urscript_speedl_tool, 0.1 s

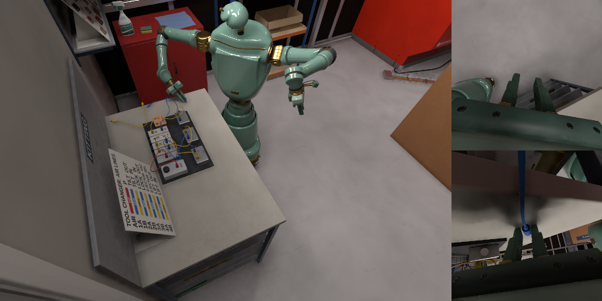R -290 1154 1301, 61 66 -45, 58 1 81, 16. L 386 873 907, 38 92 -9, -23 0 -97, 26. Base. Camera 2020, 0 80 60, 100 0 0

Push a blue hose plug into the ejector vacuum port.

speedl(in_tool([0.010, -0.002, -0.001, 0.00, 0.00, 0.00]), a=5) # right
rq_move(254) # right
speedl(in_tool([0.000, 0.000, 0.000, 0.00, 0.00, 0.00]), a=5) # left
rq_move(195) # left
set_base([0.000, 0.000, 0.00])
